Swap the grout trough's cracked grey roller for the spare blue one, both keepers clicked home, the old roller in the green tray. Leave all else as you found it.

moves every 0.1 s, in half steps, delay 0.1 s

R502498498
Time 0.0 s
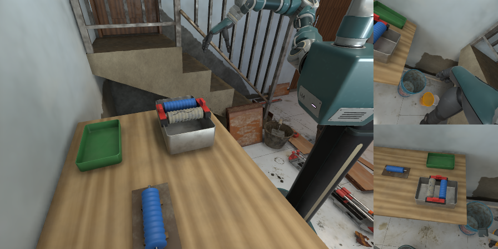C535 R542546477501600500400501507096t515488623i521606624m504606625r487607622l472604602e645504499

hold
Ri501500500r500489501l500498501
Ri502500500m501500500r500458494l502476507
Rm502500500r502437467l506446496
Rm502500500r503452448l507440467
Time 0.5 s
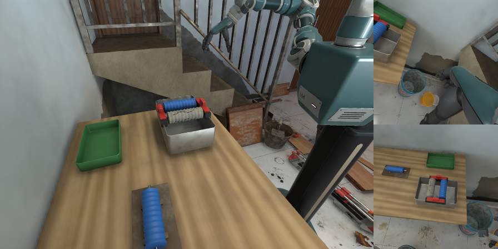C535 R542545477501600500400501507096t515488623i523605624m505606625r488560612l475574609e645504499

Ri501500500l505464455
Rl501491467
Rl500501486
Rr500500498l500501496
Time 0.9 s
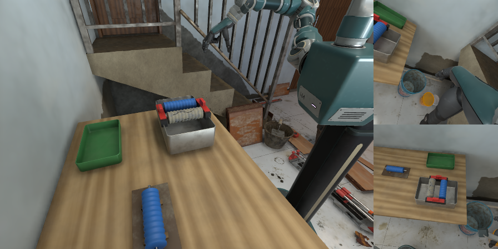C535 R543545477501600500400501507096t515488623i524605624m506606625r490540571l479538564e645504499

Rr500500496l500501497 B500500505
B500500518
R500500496 B500500537
B500500554
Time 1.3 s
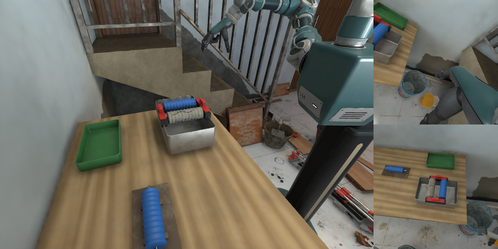C535 R540545474501600500400501504096t515488623i524605624m506606625r490540567l478539560e644504499

B500500566
B500500571
B500500571
B500500565
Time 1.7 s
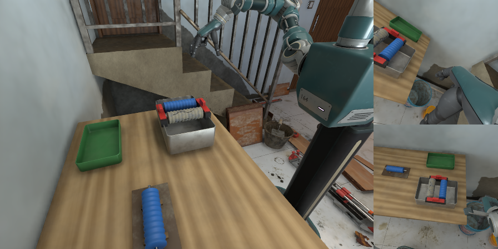C535 R525546456501600500401501485096t515488623i524605624m506606625r490540567l478539560e624504499

B500500553
B500500537
B500500518
hold
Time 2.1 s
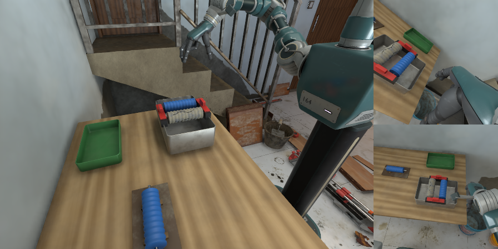C535 R516546440501600501404501472096t515488623i524605624m506606625r490540567l478539560e606504496

hold
hold
hold
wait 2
R502500498
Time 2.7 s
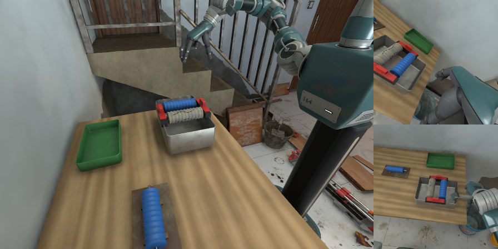C535 R516545440501600500404501472096t515488623i524605624m506606625r490540567l478539560e605504496

Re502494502
Re502486502
R501500496e501478504
Re501476504
R500500498e501470504
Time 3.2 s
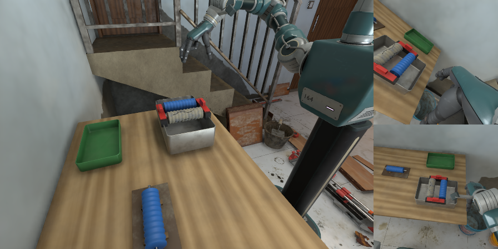C535 R516546440501600500404501472096t515488623i524605624m506606625r490540567l478539560e605502496

Re502466502
Re500464502
Re500464502
Re497464503
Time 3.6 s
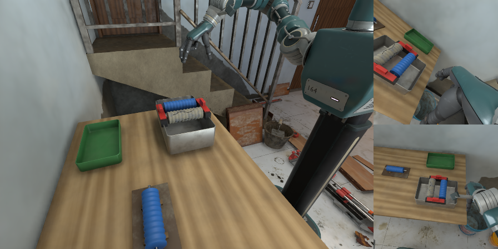C535 R516546440501600500404501472096t515488623i524605624m506606625r490540567l478539560e605495497

Re495460503
Re495458503
Re496462501
Re496470501
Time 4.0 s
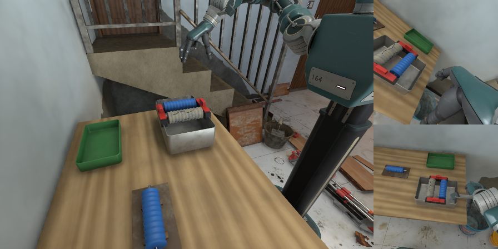C535 R516546440501600500404501472096t515488623i524605624m506606625r490540567l478539560e604487497

R500498498e496476501
Re496480501
hold
hold
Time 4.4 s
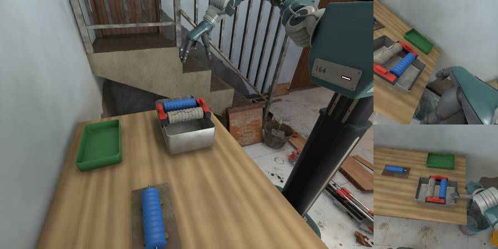C535 R516546440501600500404501472096t515488623i524605624m506606625r490540567l478539560e603481497

hold
hold
R503498495i500498501
R504506481t500506501i500491501m500494500
R505516460t500511501i500486501m500488500
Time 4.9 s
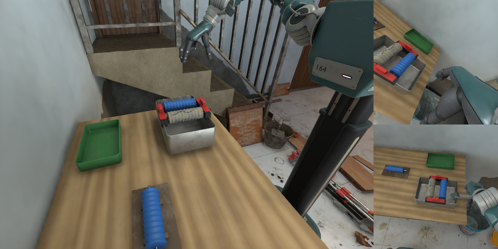C535 R516546440501600500404501472096t515488623i524605624m506606625r490540567l478539560e603481497

R507528434500502500500t500511501i500488500m500488500
R507536415t500512500i500490500m500488500
R508534422t500512500i500489500m500488500
R506526440t500512500i500489500m500488500
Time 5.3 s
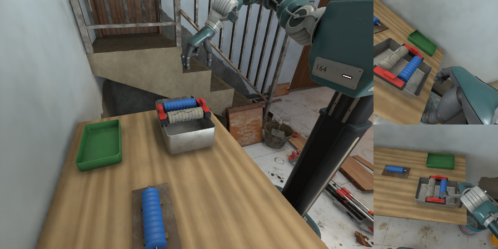C535 R517551429501600501404501472074t515501624i524589626m506592625r490540567l478539560e592488499

R505520450t500512500i500489500m500488500e436632502
R507520452t500511500i500488500m500488500e433682489
R506524446500502500500t500510500i500494500m500489500e428700463
R506528430t500508500i500496500m500495500e421674435
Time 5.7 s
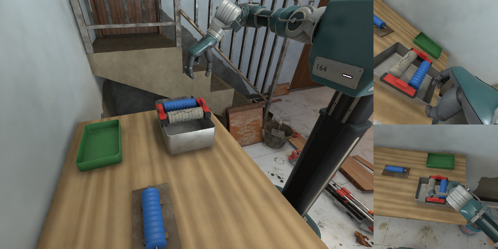C535 R518556417501600500404501473040t515518624i524572626m506574625r490540567l478539560e574525497

R507530424t500503500i500498500m500497500
R509524434t500499500
R507514459t500504499i500497499m500497499r500501499l501500499
R506506483500500502500t500502500i500500499m500499500l501500500
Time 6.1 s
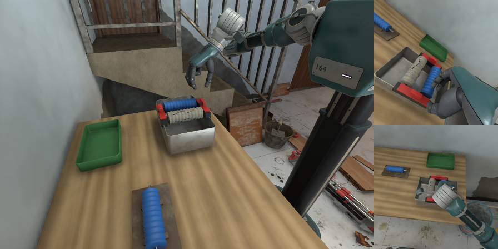C535 R518561405501600500404501474032t515522624i524569626m506570625r490540567l478539560e563543486

Ri500501500
Rm500501500
hold
hold
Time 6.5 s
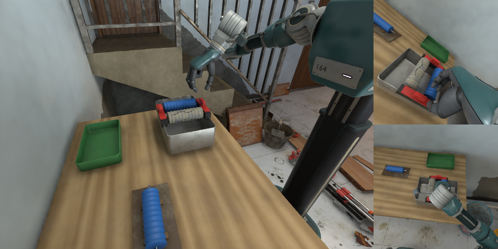C535 R518562403500600500404500474030t515524624i524570625m506569625r490541566l479539560e562545484

hold
hold
R505498497
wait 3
R509514488500496500500t500501500i500499500m500499500
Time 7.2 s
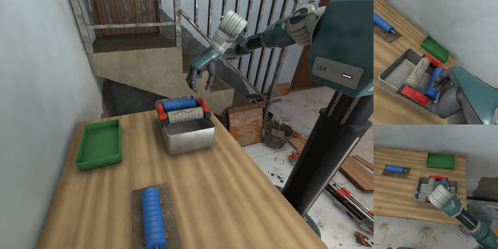C535 R519562403500600500404500474030t515524624i524570625m506569625r490541566l479539560e562545484

R513532478500494500500t500502500i500498500m500498500
R513546480t500505499
R507546489502498500500t500502500i500498500
R505540497t500504500i500495500m500496500
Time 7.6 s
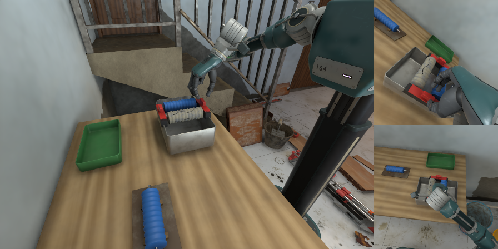C535 R520569400500600500404500471025t515528624i524568625m506567625r490541566l479539560e563548483

R502530498i500495500
R502516498t500504500i500496500m500496500
Rt500506498i500497499m500498499l500500499
Rt500501500i500499500m500499500l500499500
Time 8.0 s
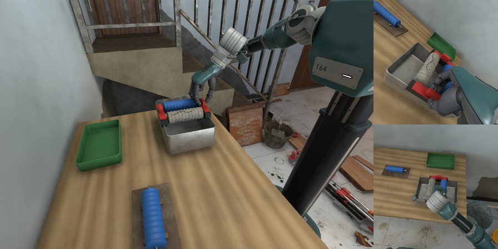C535 R520574400500600501404500471016t515531624i524563625m506563625r490541566l479539559e565550484

Rt500502500i500498500m500499500l500499500
Rt501508498i499495499m500496499r500500498l500500498
Rt500502500i500496500m500497500r500500501l500501500
R502500498t499497501i500501500m500497501r500500501l500500501
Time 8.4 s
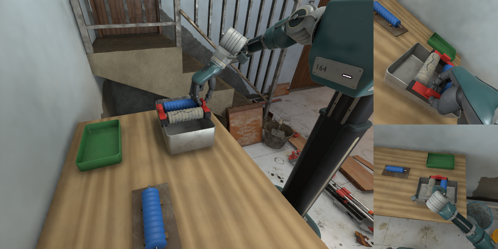C535 R520574400500600501404500471009t516536623i523560625m506561624r490541565l479539558e565550484

Rt500503499i500498499m500499500r500500501l500500501
Rt501513495i499493497m500495497r500500497l500500498
Rt502522491i498489496m500491495l501500497
Rt502519492r500500497l501501497
Ri498489496r500500497l501501497
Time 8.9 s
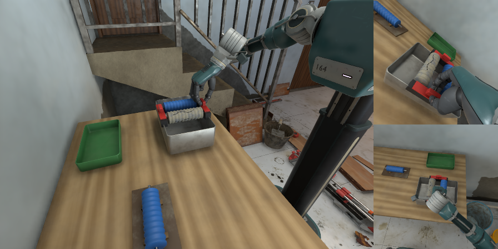C535 R520574400500600501404500471007t515537623i523559625m507559624r490540563l479539557e565550484

Rt502518493m499491496
Rr500500497l500500498
Rl500500498
Rr499500497l500500498
hold
R502490498r500501498l500501498
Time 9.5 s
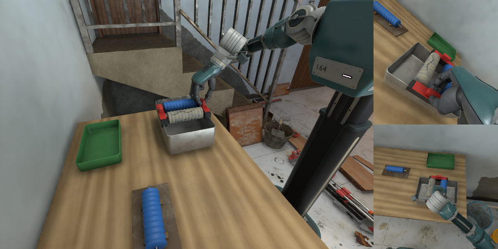C535 R520574400500600501404500471007t515537623i523559625m506559624r490540559l479540553e565550484

R502476498
R502460490
R503452476r499501499l500501499
R504458448
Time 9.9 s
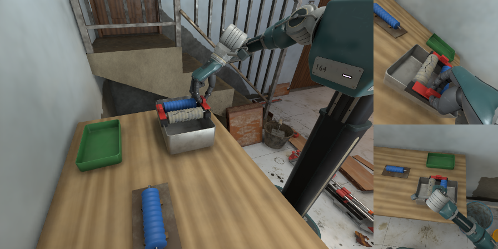C535 R520570400500600501404500471007t515537623i523559625m506559624r490541557l479541551e563549483

R505474415
R509490389e420530385
R509498381e421500389
R509502381500500500500e425472405
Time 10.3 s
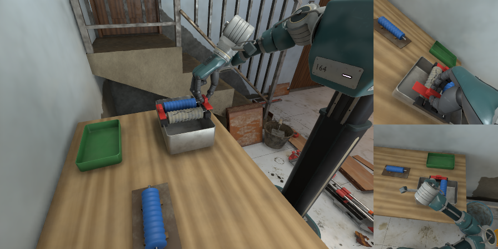C535 R521565382500600501404500471007t515537623i523559625m506559624r490542556l478542551e545555459

R508506383e434468405
R510512385e446470405
R509526389e464490406
R506548401e486512419
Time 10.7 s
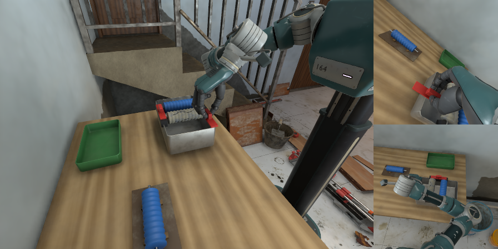C535 R521566361500600501404500471007t515537623i523559625m506559624r490542556l478542551e535550444

R507574417e506534440
R505588442e518542467
R505592468e522542493
R503582488e521534509
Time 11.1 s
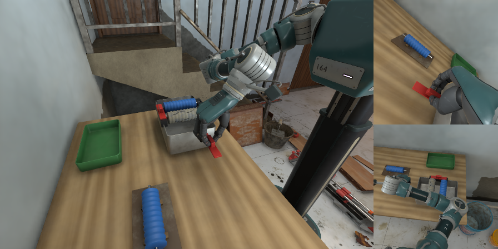C535 R522579344500600501404500471007t515537623i523559625m506559624r490542556l478542551e534554430

R503562497
R502536498
R502516498
hold
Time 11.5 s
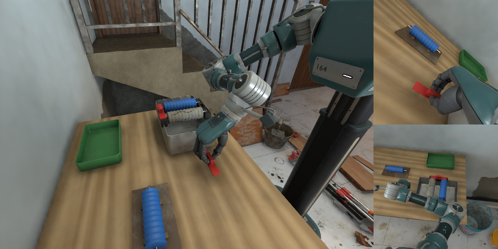C535 R522592343500600501404500471007t515537623i523559625m506559624r490542556l478542551e537560431

hold
hold
R504512501497500503500
R504526501497500505500
R506532501
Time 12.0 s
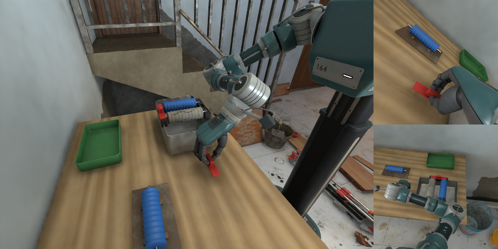C535 R522593343499600500404499471007t515537623i523559625m506559624r490542556l478542551e538560432

R502524498t501514495i499492497m499494497r500501500
R502514498t500505499i500497499m500498499
Rt500499500i500501500m500501500r500499500
Rt500499500i500502500r500499500
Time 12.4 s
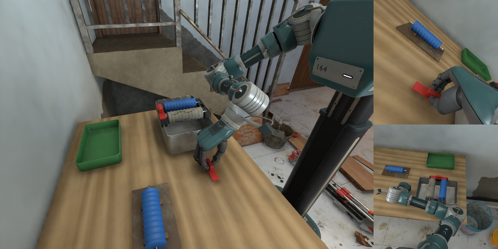C535 R522598343497600499405497470008t515537623i524559625m506559624r490542556l478542550e539563433

Rt500499500i500502500m500502500
Rt500498500i500502500m500502500
Rt500495500i500504500m500505500r500500501l500499501
Rt500494500i500504500r500498503l500499503
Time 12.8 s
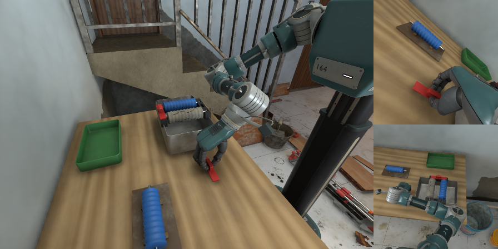C535 R522598343498600499404497470012t515535623i524562625m506562625r490542556l478542550e540563433

Rt500495501m500503501r500499506l501497504
Rt500496501i500502501r500499504l501498505
hold
Rm500501500r500500502
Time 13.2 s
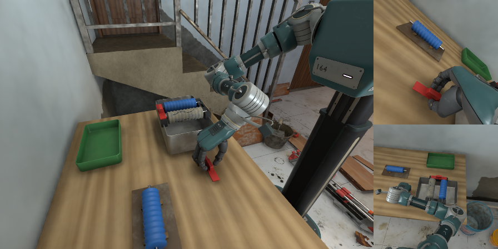C535 R522598343498600499404497470023t515528624i524566625m506566625r490540561l479539555e540563433

Rl500500502
Rr500500502
Rr500500502l501500502
Rr500500502
R502490498r500500502l500500501
R502474498
